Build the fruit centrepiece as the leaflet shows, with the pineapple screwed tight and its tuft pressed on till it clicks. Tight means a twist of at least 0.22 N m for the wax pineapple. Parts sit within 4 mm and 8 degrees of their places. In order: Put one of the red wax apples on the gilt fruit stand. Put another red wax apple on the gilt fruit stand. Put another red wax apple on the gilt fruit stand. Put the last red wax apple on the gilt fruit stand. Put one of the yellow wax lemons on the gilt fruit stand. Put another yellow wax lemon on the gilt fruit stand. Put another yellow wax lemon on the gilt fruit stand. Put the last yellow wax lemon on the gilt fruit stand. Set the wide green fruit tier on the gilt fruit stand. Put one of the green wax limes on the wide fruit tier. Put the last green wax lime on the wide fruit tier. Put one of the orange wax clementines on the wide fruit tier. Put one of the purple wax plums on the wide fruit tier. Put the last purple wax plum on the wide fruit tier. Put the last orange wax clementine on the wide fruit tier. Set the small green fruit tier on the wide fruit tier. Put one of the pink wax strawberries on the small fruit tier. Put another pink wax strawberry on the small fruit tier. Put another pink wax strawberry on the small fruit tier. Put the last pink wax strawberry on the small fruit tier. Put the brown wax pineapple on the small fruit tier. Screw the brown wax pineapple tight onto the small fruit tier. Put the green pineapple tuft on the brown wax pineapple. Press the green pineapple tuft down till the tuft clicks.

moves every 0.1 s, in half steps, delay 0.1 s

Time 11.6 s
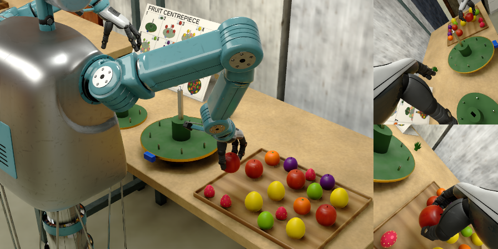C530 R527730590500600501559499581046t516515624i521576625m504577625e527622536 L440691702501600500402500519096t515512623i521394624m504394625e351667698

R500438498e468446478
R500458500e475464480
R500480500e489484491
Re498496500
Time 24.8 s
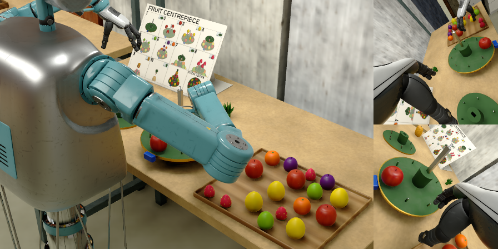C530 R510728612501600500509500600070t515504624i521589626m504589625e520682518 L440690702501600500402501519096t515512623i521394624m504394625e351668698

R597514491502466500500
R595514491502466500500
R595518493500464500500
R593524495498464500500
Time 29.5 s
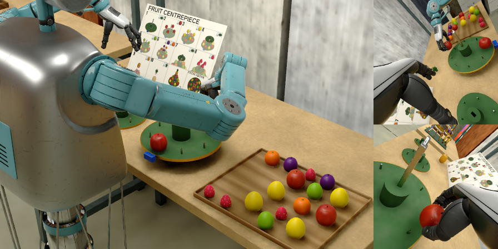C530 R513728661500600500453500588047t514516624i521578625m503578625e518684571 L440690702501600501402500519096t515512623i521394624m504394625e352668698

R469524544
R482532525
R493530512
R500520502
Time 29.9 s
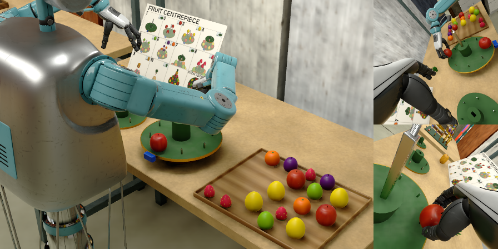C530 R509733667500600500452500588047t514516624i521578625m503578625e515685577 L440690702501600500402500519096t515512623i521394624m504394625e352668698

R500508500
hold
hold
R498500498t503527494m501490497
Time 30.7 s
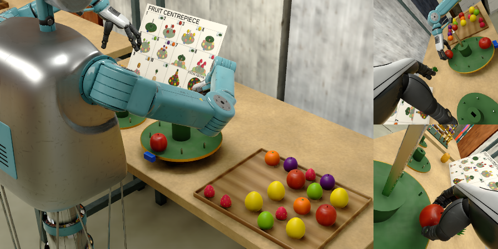C530 R508736667500600500452500588047t515516624i521578625m504577625e514687577 L440690702501600500402501519096t515512623i521394624m504394625e351668698

R500512500
R500514500
R500516500
R500516500e500500502
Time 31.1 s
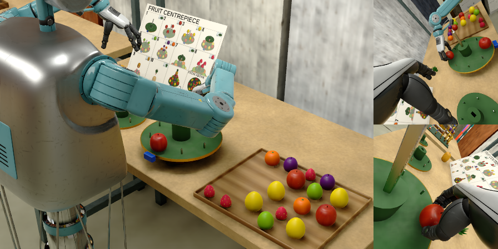C530 R508739667500600500452500588047t515516624i521578625m504577625e513688577 L440690702501600500402501519096t515512623i521394624m504394625e351668698

R500514502
R502508500
R500504500
hold
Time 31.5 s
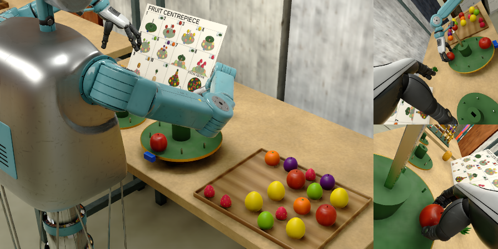C530 R508741667500600500452500588047t515516624i521578625m504577625e513688577 L440690702501600500402501519096t515512623i521394624m504394625e352668698

hold
Rt501514498i500491499m500495499
Rt499500500i500499500m500499500
Rt500499500i500501500m500501500
Rt500499500i500502500m500502500
Rt500499500i500502500m500503500
Rt500498500i500503500m500503500
Rt500492500i500508500m500508500
Rt500491500i500509500m500508500
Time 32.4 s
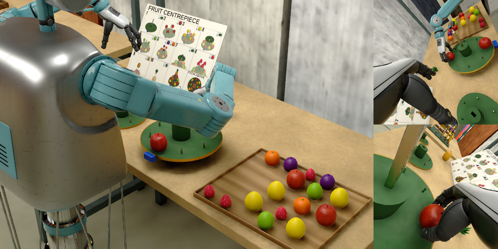C530 R508741667500600500452500588054t515512624i521581626m503581625e513688577 L440690702501600500402501519096t515512623i521394624m504394625e352668698

Rt500493500i500506500
Rt500498500
Rm501501500
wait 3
R500480500
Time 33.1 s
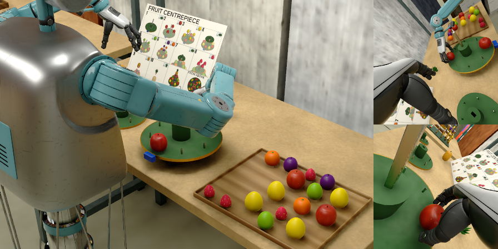C530 R508741667500600500452500588069t515505624i521589626m504589625e513688577 L440690702501600500402501519096t515512623i521394624m504394625e352668698

R502460498
R509444493
R519438485500502500500
R538444469500508500500
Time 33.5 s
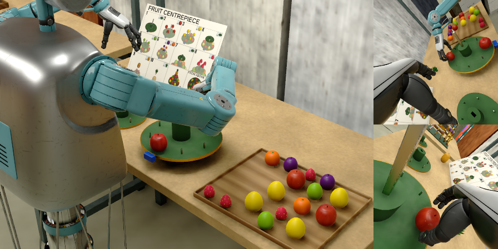C530 R509734666500600500452500588069t515505624i521589626m504589625e515686576 L440690702501600500402501519096t515512623i521394624m504394625e351668698

R556460452500514500500
R567478441500516500500
R571492437500516500500
R573500437500516502500
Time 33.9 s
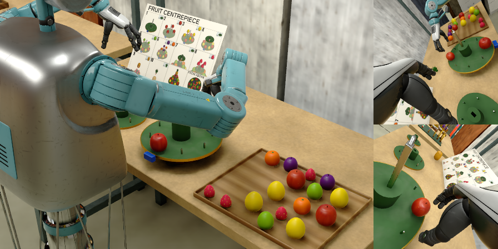C530 R519725657501600500460500592069t515505624i521589626m504589625e521683566 L440690702501600500402501519096t515512623i521394624m504394625e351668698

R575502437500516502500e518490441
R573502437500516500500e516486441
R569504433498518500500
R565508429498518500500
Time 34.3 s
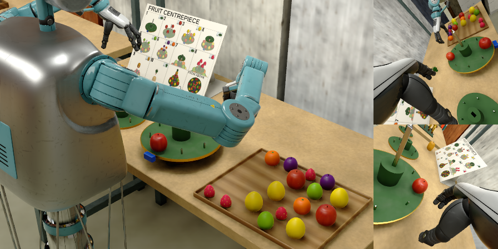C530 R537725642500600501473499596069t515505624i521589626m504589625e525681550 L440690702501600500402501519096t515512623i521394624m504394625e351667698

R564512426500516500500
R562514424500516500500
R562512424500516500500
R560512426500516500500
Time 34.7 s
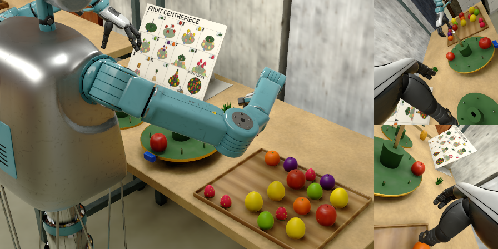C530 R548727628500600500483500599069t515505624i521589626m504589625e526680540 L440690702501600500402501519096t515512623i521394624m504394625e351668698

R562512426500516498500
R562512426498516500500
R564512424498516500500
R564514426500518500500
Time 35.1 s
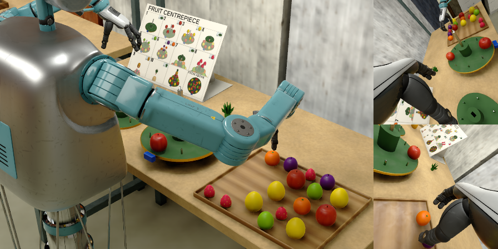C530 R561730612500600500495500600069t515505624i521589626m504589625e525678530 L440690702501600500402501519096t515512623i521394624m504394625e351667698

R561522428500518500500
R553540440500516500500
R539560455500512500500e496510496
R522568476500508498500e495518508
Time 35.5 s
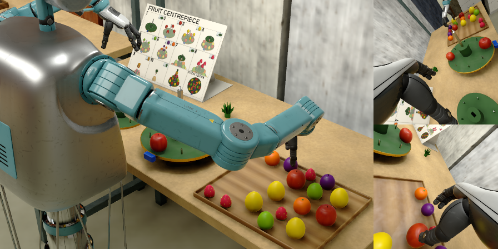C530 R574737596500600501509499600069t515505624i521589626m504589625e524678524 L440690702501600500402501519096t515512623i521394624m504394625e351668698

R509564491
R500556498
R498548500498500500500
R500526502
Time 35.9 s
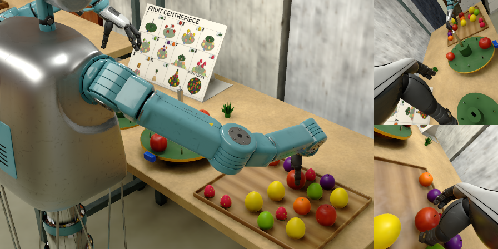C530 R576748594500600501511499599069t515505624i521589626m504589625e523682527 L440690702501600500402501519096t515512623i521394624m504394625e351667698

hold
hold
hold
Rt500503500i500498500m500497500
Rt500505500i500496500m500495500
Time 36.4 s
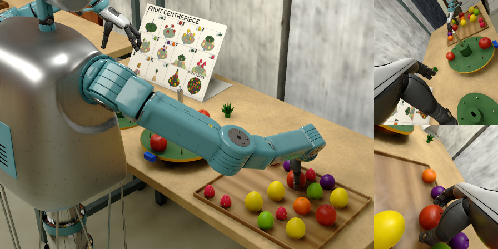C530 R576752594501600500511500599068t515505624i521588626m504588625e522684528 L440690702501600500402501519096t515512623i521394624m504394625e351668698

Ri500496500
Rt500504500i500496500m500495500
Rt500504500i500495500m500495500
Rt500504500m500495500
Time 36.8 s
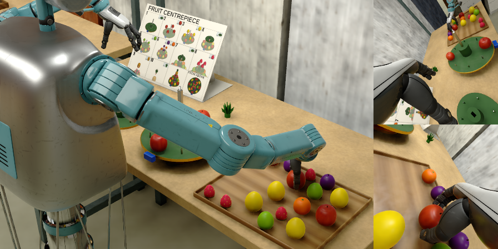C530 R576752594501600500511500599059t515510624i521584626m504583625e522684528 L440690702501600500402501519096t515512623i521394624m504394625e351668698

Rt500504500i500495500m500495500
Rt500504500i500495500m500495500
Rt500504500i500495500m499500500
Rt500499500i500495500
Rt500505499i500497499m500498499
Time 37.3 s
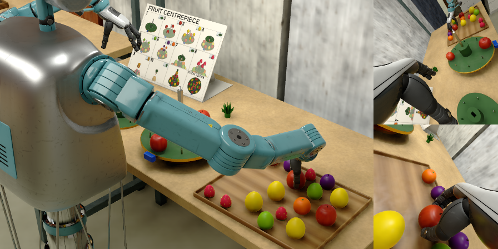C530 R576752594501600500511500599051t515513625i521578626m504579626e522684528 L440690702501600500402501519096t515512623i521394624m504394625e351668698

Rt501516498i499491499m500494499
Rt502526495i499485497m501491498
Rt502527495i499483497m500491498
Rt502527494i499482496m500489498
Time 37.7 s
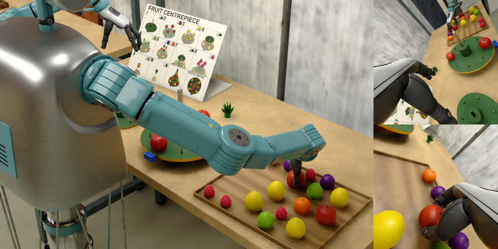C530 R576752594501600500511500599047t515515624i521577625m504577625e522684528 L440690702501600500402501519096t515512623i521394624m504394625e351668698

hold
hold
hold
hold
R500484500
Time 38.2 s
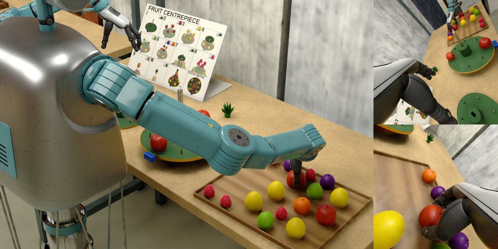C530 R576752594501600500511500599046t515515624i521576625m503576625e522684528 L440690702501600500402501519096t515512623i521394624m504394625e351668698

R500466500
R502446500
R502434500
R496422502500504500500
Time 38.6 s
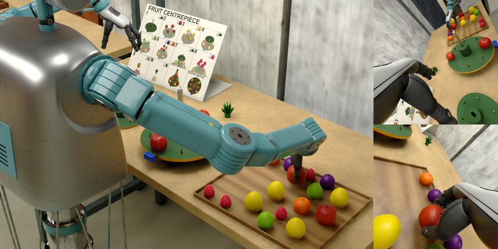C530 R576745594501600500511500599046t515515624i521576625m503577625e523681526 L440690702501600500402501519096t515512623i521394624m504394625e351668698

R483418507500508500500
R459426513500508502500
R437444517502508502500
R418470522502510500500
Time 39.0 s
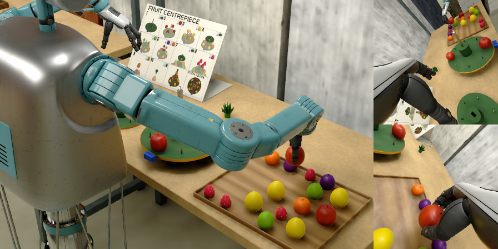C530 R570728596500600500516500599046t515515624i521576625m503577625e523672516 L440690702501600500402501519096t515512623i521394624m504394625e351668698

R410490525500510500500
R406500527500508502500
R404502527500510502500
R404502525500510502500e497494490
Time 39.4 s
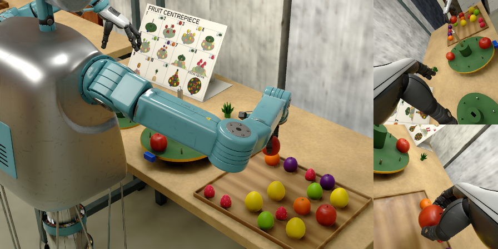C530 R554725601501600500522500598046t515515624i521576625m503577625e522670512 L440690702501600500402501519096t515512623i521394624m504394625e351668698

R402500525502510502500
R406498525502510502500
R406500523500508502500t501527494m501490497
R406500523500508500500
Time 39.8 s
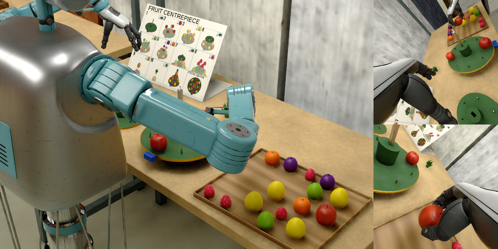C530 R531725607500600500530500595046t515515624i521576625m503576625e521672512 L440690702501600500402501519096t515512623i521394624m504394625e351667698

R404500525500510500500
R406498527500510502500
R408498529500510502500
R407498531500510500500
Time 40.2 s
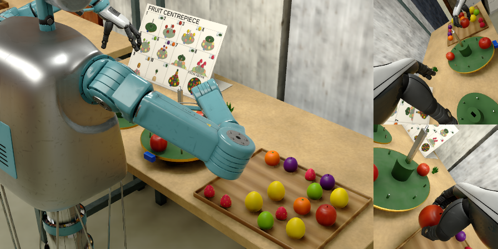C530 R514725612500600500535500593046t515515624i521576625m503577625e521679517 L440690702501600500402500519096t515512623i521394624m504394625e351667698

R407496535500508500500
R411490542500508500500
R412486546500510500500e476556609
R416486550500510500500e469548616
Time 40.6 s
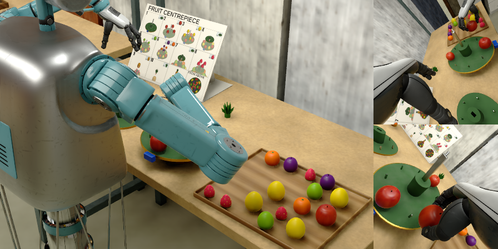C530 R492724621500600500543500590046t515515624i521576625m503577625e516696539 L440690702501600501402500519096t515512623i521394624m504394625e351667698

R420486552500508500500e461540615
R423490559498508500500e451530615
R427494565498510500500e446522610
R438500574500510500500e445512598
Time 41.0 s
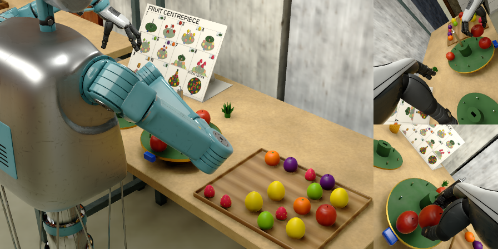C530 R478722631500600500548500588046t515515624i521576625m503576625e510702558 L440690702501600501402500519096t515512623i521394624m504394625e352668698

R452508581500510500500e448504584
R469512588502508500500e455496573
R483516591502508500500e461492563
R508518587502508500500e472488550
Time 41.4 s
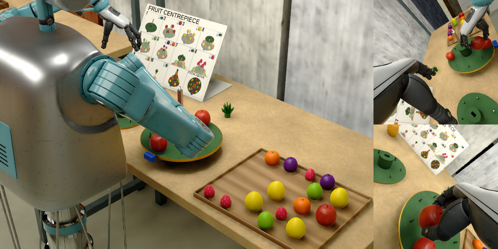C530 R467723648500600499554500584046t515515624i521576625m503576625e499703577 L440690702501600501402500519096t515512623i521394624m504394625e351668698

R524522578502508500500e483486535
R530530560
R527538540502502500500
R518540521
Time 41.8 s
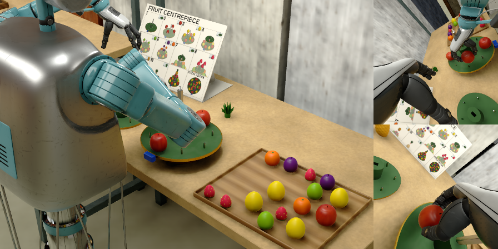C530 R471729665501600500559500581046t515515624i521576625m503576625e494701585 L440690702501600501402500519096t515512623i521394624m504394625e352668698

R510536507
R502524500
hold
hold
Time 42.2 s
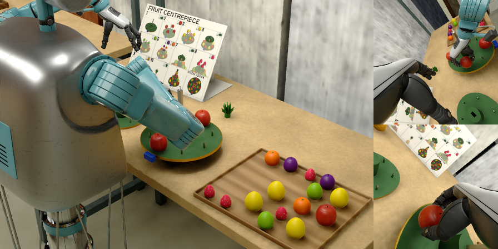C530 R472735667501600500559500581046t515515624i521576625m503576625e494702584 L440690702501600500402501519096t515512623i521394624m504394625e351668698

hold
R502500500
R504504500
R502506500
R500508502
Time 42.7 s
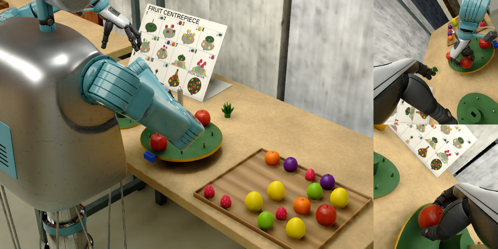C530 R473735667501600500559500581046t515515624i521576625m503576625e494702584 L440690702501600500402501519096t515512623i521394624m504394625e351668698

R500510502
R500512500
R502514498
R502516498
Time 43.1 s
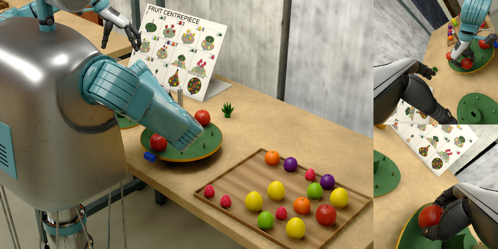C530 R473738667501600500559499581046t515515624i521576625m503576625e493703583 L440690702501600500402501519096t515512623i521394624m504394625e351668698

R500516500
R500514500
Rt500527494m501489497
hold
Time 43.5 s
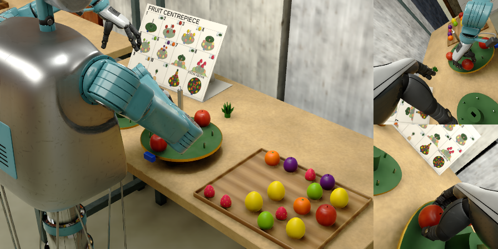C530 R473740667501600500559499581046t515515624i521576625m503576625e493704583 L440690702501600500402501519096t515512623i521394624m504394625e351668698

hold
Rt500514498i500491499m501495499
Rt501500500i500500501m500499500
Rt500499500i500501500m500501500
Rt500499500i500502500m500502500
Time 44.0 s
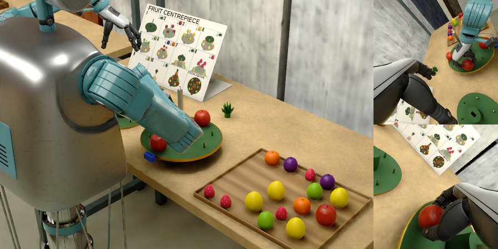C530 R473740667501600500559499581048t514514624i521577626m504577625e493704583 L440690702501600500402501519096t515512623i521394624m504394625e351668698

Rt500499500m500502500
R500502500t500498500i500503500m500503500
Rt500493500i499509500m500508500
Rt500491500i500511500m500510500
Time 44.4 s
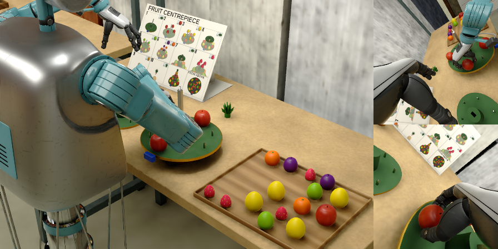C530 R473741667501600500559500581056t515511624i521581626m503581625e493704582 L440690702501600500402501519096t515512623i521394624m504394625e351668698

Rt500493500i500508500
Rt501497500i500503500m501504500
hold
hold
Rt500501500
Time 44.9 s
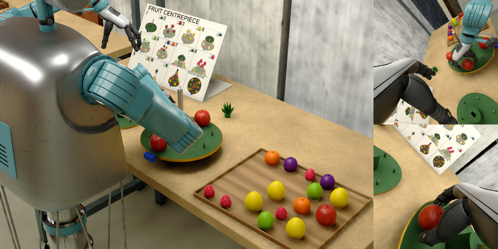C530 R473741667501600500559499581070t515504624i521589626m504589625e493704582 L440690702501600500402501519096t515512623i521394624m504394625e351668698

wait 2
R500480500
R502460500
R498442494e511480513
R489438483498502500500e511482513
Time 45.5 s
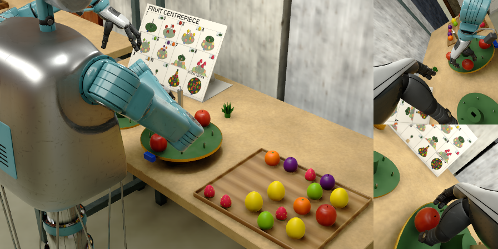C530 R473734666500600500559499581069t515505624i521589626m504589625e494702584 L440690702501600500402501519096t515512623i521394624m504394625e351668698

R479442460500504500500
R469454436500506500500
R474472418498508500500
R483488410498508500500
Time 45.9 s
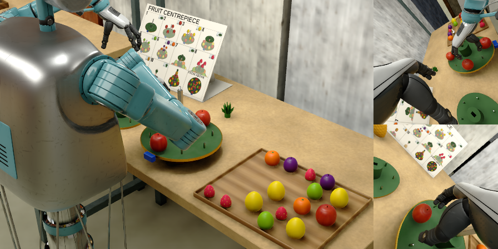C530 R468724657500600501562499579069t515505624i521589626m504589625e495702583 L440690702501600500402501519096t515512623i521394624m504394625e351668698

R505498408498508500500
R527502410498508500500e533512436
R548504417498510500500e541504429
R560504426498510500500e544500423
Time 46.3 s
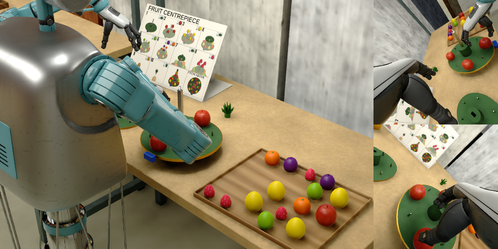C530 R470723638501600501566499575069t515505624i521589626m504589625e499706573 L440690702501600500402501519096t515512623i521394624m504394625e351668698

R567504435498508500500e544494419
R571506441498508500500e542488417
R574506445498508500500e541482413
R576506447500508500500e537474410
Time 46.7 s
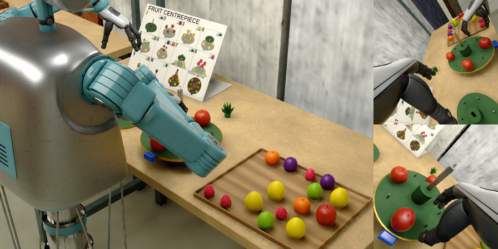C530 R484724624500600500571500571069t515505624i521589626m504589625e508704556 L440690702501600500402501519096t515512623i521394624m504394625e351668698

R578508448500508500500
R580510448500508500500
R580510448500508500500
R580508448500508500500
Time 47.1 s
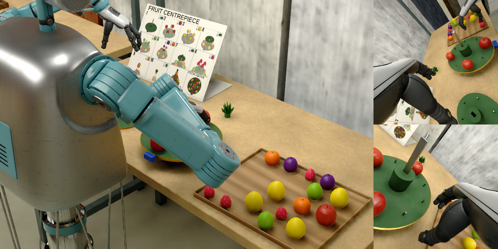C530 R503726612500600500575500566069t515505624i521589626m504589625e515695531 L440690702501600500402501519096t515512623i521394624m504394625e351668698

R580506448500508500500
R582506450500508500500
R582506448500508500500e511428429
R580506446500508498500e507422434
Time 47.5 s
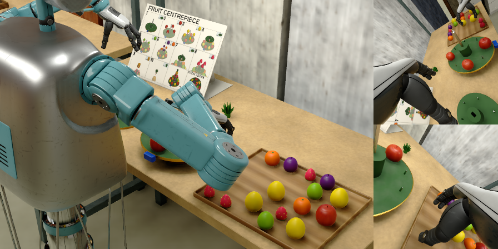C530 R520727601500600500579500562069t515505624i521589626m504589625e518682513 L440690702501600500402501519096t515512623i521394624m504394625e351668698

R580506446500508498500
R580506446500508500500
R580508446500508500500
R582508450500508500500
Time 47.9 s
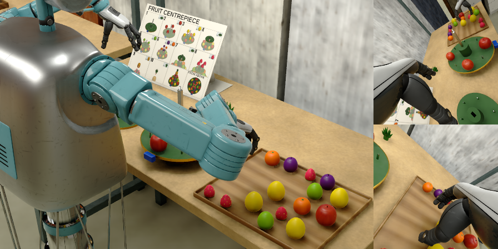C530 R535728590500600500582500558069t515505624i521589626m504589625e518670504 L440690702501600500402501519096t515512623i521394624m504394625e351668698

R580506450500508500500
R578504448500508500500
R578504448500508500500
R580508446500510500500
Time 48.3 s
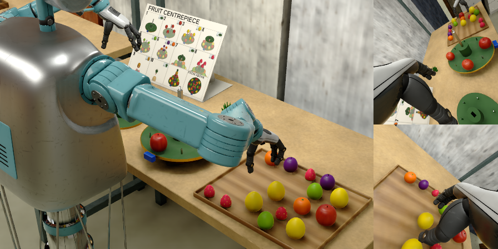C530 R551730579500600500585500553069t515505624i521589626m504589625e517658498 L440690702501600500402501519096t515512623i521394624m504394625e351668698

R580508446500510498500
R580506448500508498500
R580504448500508500500
R580506448500508500500
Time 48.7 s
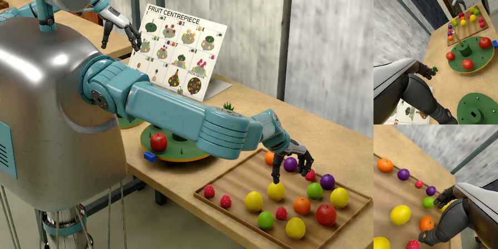C530 R570731566500600500588500547069t515505624i521589626m504589625e516653497 L440690702501600500402501519096t515512623i521394624m504394625e351668698

R580510448500508498500
R580518452500508498500
R567538459498508500500
R550560470498506500500
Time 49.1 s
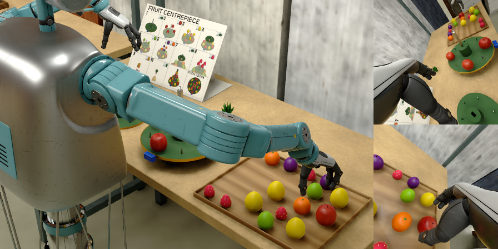C530 R585734557500600500591500542069t515505624i521589626m504589625e516656498 L440690702501600500402501519096t515512623i521394624m504394625e351668698

R529568482
R513566491500502498500
R502556496
R500544500
